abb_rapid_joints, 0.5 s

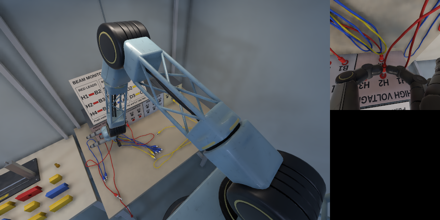R joints -4 68 11 103 17 -28 -97, 806 152 95, 58 8 -81, 6 99 14, 6, tips 0 -17 158, 30 127 155, 0 12 161, -30 126 156. Torso joints 818. Camera 142 217 952, 51 -42 -75, -64 -77 0
MoveAbsJ [-3.5,67.5,10.6,103.2,16.7,-27.9,-96.8], vmax, fine, tool0;
g_MoveTo 5.8;
Set_thumb [0.0,-17.3,158.1];
Set_index [30.3,126.7,154.6];
Set_middle [0.0,11.8,160.8];
Set_ring [-30.3,125.6,156.2];
Set_torso [817.5];

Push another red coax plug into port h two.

MoveAbsJ [-2.9,67.2,11.1,102.4,17.4,-26.8,-98.2], vmax, fine, tool0;
g_MoveTo 0.0;
Set_thumb [0.0,-1.4,147.9];
Set_index [30.3,126.7,154.5];
Set_middle [0.0,-13.9,142.6];
Set_ring [-30.3,125.9,155.9];
Set_torso [816.6];
